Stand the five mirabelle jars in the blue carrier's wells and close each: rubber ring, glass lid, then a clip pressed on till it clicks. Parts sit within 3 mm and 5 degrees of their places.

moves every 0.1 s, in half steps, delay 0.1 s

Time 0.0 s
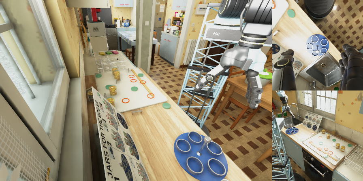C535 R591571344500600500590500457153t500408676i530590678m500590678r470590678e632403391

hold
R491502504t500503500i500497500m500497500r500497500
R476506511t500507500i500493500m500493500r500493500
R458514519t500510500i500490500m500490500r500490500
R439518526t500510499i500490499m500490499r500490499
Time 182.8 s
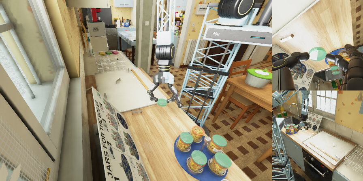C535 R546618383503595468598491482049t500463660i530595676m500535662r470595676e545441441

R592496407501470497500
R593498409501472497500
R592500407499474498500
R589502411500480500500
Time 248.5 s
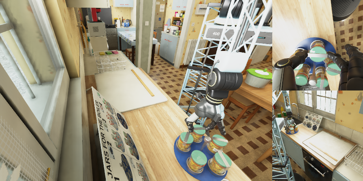C535 R584626344500600499600500506058t500459675i530595676m500539677r470605672e591445374

R500492500
R500488500
R500486500
R501490502
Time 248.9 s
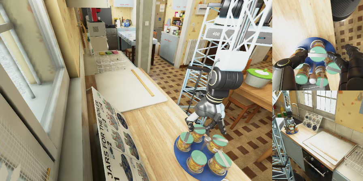C535 R584625344500600500600500506058t500459675i530595676m500540678r470605672e591444375

R501494502
hold
hold
hold
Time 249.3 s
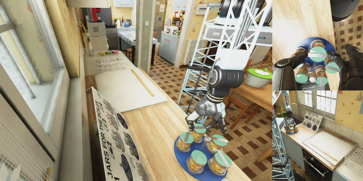C535 R584624344500600500600500506058t500459675i530595676m500540678r470605672e591443376

R500506500
R502514499
R502512499
R500504500t500510498m500483497r500502499
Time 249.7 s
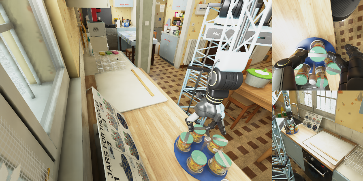C535 R584626344500600500600500506058t500459675i530595676m500540678r470605672e591444375

Rt500503499m500494499r500501500
Rt500499500m500501500
hold
Rt500499500m500501500
hold
Rt500497500m500502500
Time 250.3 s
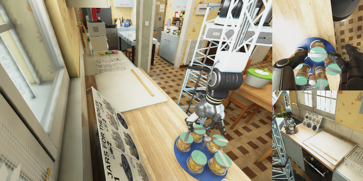C535 R584626344500600500600500506063t500456675i530595676m500542678r470605672e591445375

Rt500495500i500510495m500505500r500507495
Rt500495500i500517491
Ri500517491m500503500r500513490
Ri500516489r500511492
Ri500514489
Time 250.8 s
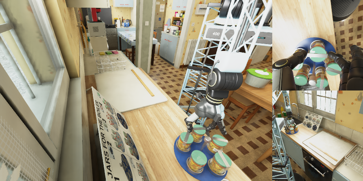C535 R584626344500600500600500506071t500452675i530611668m500546678r470610669e591445375

Rt500500501i500511491r500513489
Rr500509492
Ri500503497r500505496
R500496500i500502499r500505496
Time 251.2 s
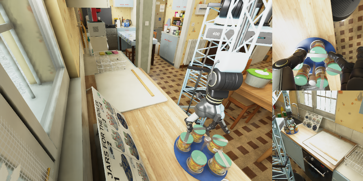C535 R584626344500600500600500506072t500452676i530623658m500546678r470620661e591445375

R500484500
R499468503r500503497
R487456510
R468452521t500502500m500499501
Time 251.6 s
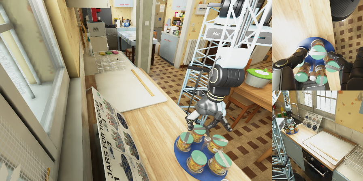C535 R584622344500600500600500506071t500452676i530625657m500546678r470622659e591442376

R436464543500504500500t500505500m500495501
R410482563499508498500t500509500m500491501
R398494571497510499500t500511500m500489500
R394498571497510499500t500512500m500489500
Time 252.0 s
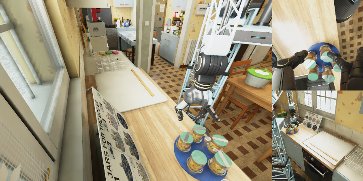C535 R569615354500600499600500502060t500457676i530625657m500540679r470621660e582435387

R398500571497510499500t500512500m500489500
R398502571496512500500t500512500m500488500
R396504572494514501500t500507498i500499501m500490497r500502498
R396504572496514500500t500501500i500499500m500498500r500503497e438510581
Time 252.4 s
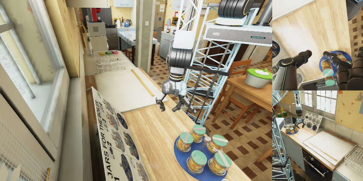C535 R547615370500600496600500494033t500470676i530625657m500527679r470621660e565436405

R396504572496516502500t500502500m500498500e443514581
R397504569495516503500t500507499i500499501m500491498r500503497e443516588
R398506571494516501500t500516495i500499501m500477491r500499500e444520594
R396506570494516501500t500501500i500505496m500501500r500505496e449524594
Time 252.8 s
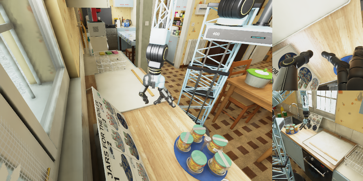C535 R525616385499600493598500482022t500475675i530620661m500520677r470620661e552439424

R396508572495518503500m500508503r500505496e453526594
R397508569495518503500m500513505r500509492e459528593
R398508571495518503500r500505496e463532592
R398508571493518503500e468534588
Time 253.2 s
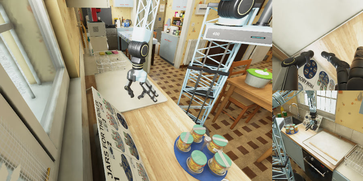C535 R503618401497599489595500470024t500475675i530623659m500522678r470624658e542445444

R396508572493516503500
R397510569495516503500
R397510569495518503500
R397510569495516504500
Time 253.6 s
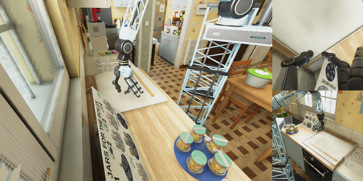C535 R481620417494599486591499458026t500475676i530623659m500523678r470623658e536453463

R398510571495516504500
R397510569495516504500
R396512572495514504500
R397514569495514504500
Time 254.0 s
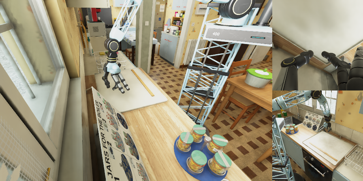C535 R459622432490598484585499447026t500475676i530623659m500523678r470623658e532464477

R397514569495514504500
R397514567498512505500
R399516568498510505500
R402518565497508503500
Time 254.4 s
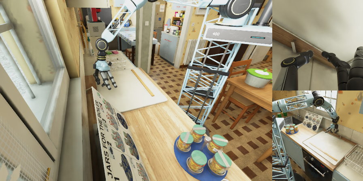C535 R437625448487598482580499440026t500475676i530623659m500523678r470623658e530480487

R414518557497506503500
R429520546
R445520534502502504500e495578476
R462524522e500566471
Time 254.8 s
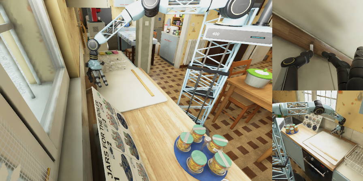C535 R420629460486597481578499437026t500475676i530623659m500523678r470623658e529501489

R476520511e503544479
R491514504
hold
R501500497
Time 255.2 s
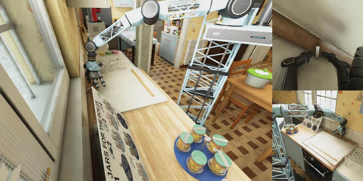C535 R416633463485597482578500437026t500475676i530623659m500523678r470623658e529512484

hold
hold
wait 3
R502500499
hold
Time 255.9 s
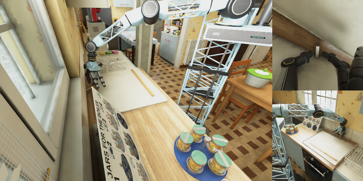C535 R416633462485597482578500437026t500475676i530623659m500523678r470623658e529511484

hold
hold
R503516503
R506534504
R505542502498500501500
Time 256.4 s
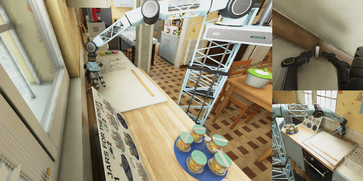C535 R416634463485597482578500437026t500475676i530623659m500523678r470623658e529512484

R500536500
R500528500500500500500
R502520499
R500510500
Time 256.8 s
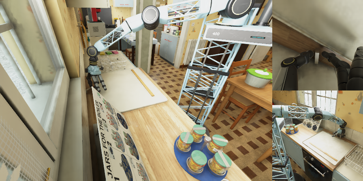C535 R417642463485597481578500437026t500475676i530623659m500523678r470623658e530521483

R500504500
hold
Rt500501500m500499500
Rt500504500m500495500
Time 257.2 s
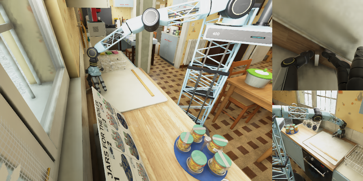C535 R417643463485597481578500437026t500475676i530623659m500523678r470623658e530523482

hold
Rt500504500m500495500
Rt500504500m500495500
Rt500504500m500496500
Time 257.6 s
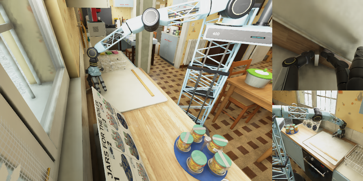C535 R417643463485597481578500437018t500478676i530623659m500519678r470623658e530523482

Rt500504500
Rt500502499i500501499m500496498r500500499
Rt500502499i500497502m500494498r500497503
R503496501t500503499i500495504m500493498r500495504
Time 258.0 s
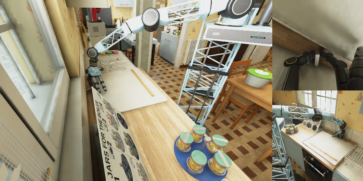C535 R417643463485597481578500437012t500481676i530623659m500516678r470623659e530523482

R505490502i500495504r500496503
R505482502i500498501m500495498r500496503
R503476501r500494504
R501474502i500501499r500494504
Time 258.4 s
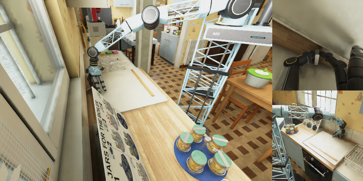C535 R418642463485597481578500437011t500481676i530613667m500514678r470617664e529519484

R503476501t500504499r500494504
R512482503r500494504
R528492507
R548494513
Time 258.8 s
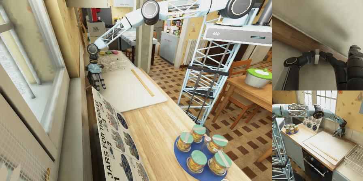C535 R418637463485597482578500437010t500481676i530610669m500515678r470610668e529511486

R566496520
R574494523r500498501
R574494523
R574494521
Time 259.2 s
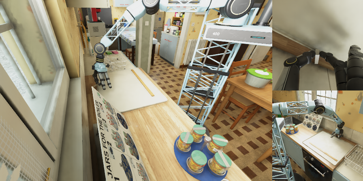C535 R431636467484597482578501437010t500481676i530610669m500515678r470607670e530495496

R571496520
R558496517
R541500512
R522512505
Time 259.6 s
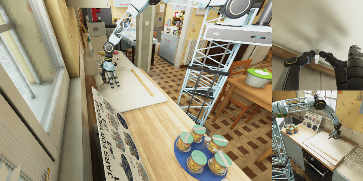C535 R445635471484597482578501437010t500481676i530610669m500515678r470605671e533483502

R507524501
R500526500
R500522500
R500516500
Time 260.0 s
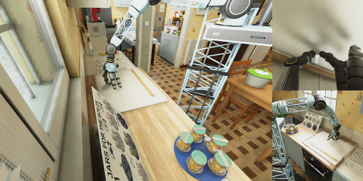C535 R448640471485597481578500437010t500481676i530610669m500515678r470605671e533485503

R500508500t500502499i500503498m500496499
R500504500t500501500i500501499m500499500
Rt500499500i500501500m500501500
hold
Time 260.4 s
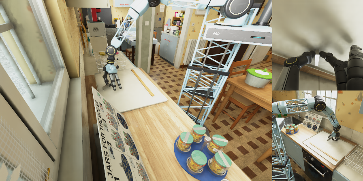C535 R448642471485597481578500437011t500481676i530611669m500515678r470605671e532487503

Rt500499500i500499501m500501500
Rt500499500i500499501
Rt500496500m500503500
Rt500494500i500505496m500506500r500506496
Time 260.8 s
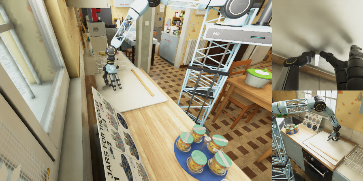C535 R448642471485597481578500437014t500480676i530610669m500516678r470605671e532487503

Rt500495500i500508494r500513492
Rt500498500i500506495m500504500r500515490
Ri500512490r500512491
Rr500507494
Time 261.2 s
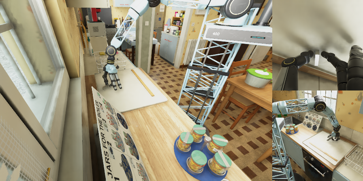C535 R448642471485597481578500437024t500475676i530612667m500522678r470617664e532487503

Ri500510492r500504496
Ri500508493r500504496
Ri500509492r500504496
Ri500505496
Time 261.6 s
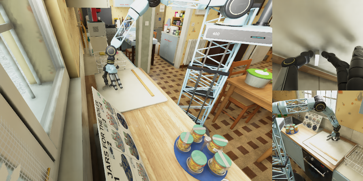C535 R448642471485597481578500437025t500475676i530619662m500523678r470621660e532487503

Ri500505496
R500496500
R500484500
R500470500
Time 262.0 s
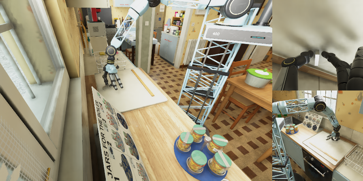C535 R448642471485597481578500437025t500475676i530624658m500523678r470621661e532487503

R496452495500502500500i500502498
R494442492502508499500t500498500m500502500
R493456490503528497500t500495500m500505500
R495476489506548493500t500492500m500508500
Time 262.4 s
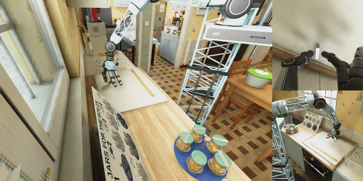C535 R447633471484597482576500435025t500475676i530623659m500523678r470621661e533479502

R495490489506558493500t500489500m500510500
R493492490506562493500t500488500m500512500
R495492494507562490500t500488500m500512500
R495492494504560489500t500488500m500512500
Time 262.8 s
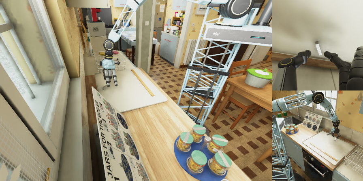C535 R446629469484598491544499410046t500465676i530623659m500533678r470621661e531472487

R495494494504560489500t500488500m500511500
R493496494502560490500
R494496492502560490500
R494498492500560491500
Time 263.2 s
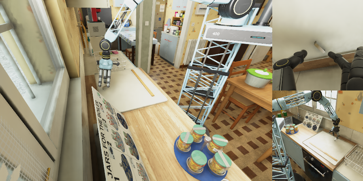C535 R444628468489599499500499400072t500452676i530623659m500547678r470621661e530473472

R494500492499560489500
R493504494498558490500
R493506494497552493500
R497510497497544495500
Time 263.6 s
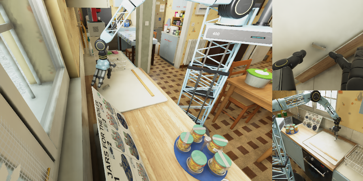C535 R443628466497600501457500410075t500450676i530623659m500548678r470621661e529478464

R497518497498528496500
R498526496499512498500
R499520498500504500500
R500508500
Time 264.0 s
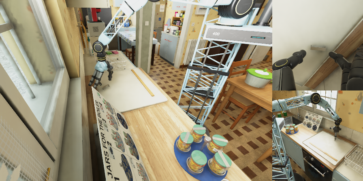C535 R443632465500600500437500422075t500450676i530623659m500548678r470621661e528484463

hold
hold
hold
R501514497
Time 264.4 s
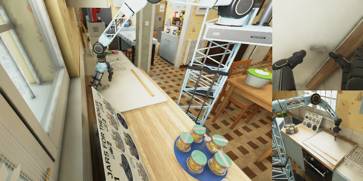C535 R442633465500600500437500422075t500450676i530623659m500548678r470621661e528485463

R504528494500502500500
R502536495
R499532498
R501526502
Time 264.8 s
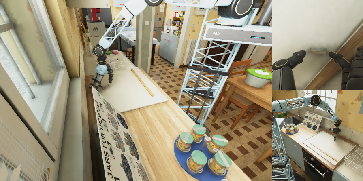C535 R443638464500600500436500423075t500450676i530623659m500548678r470621661e528489462

R500518500
hold
R502504499
hold
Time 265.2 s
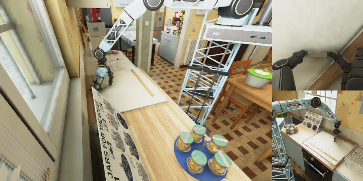C535 R443642465500600500436500423075t500450676i530623659m500548678r470621661e527493462

Rt500502500i500502498m500498500r500504496
Rt500505500m500495500
Rt500509500m500491500
Rt500511500m500490500
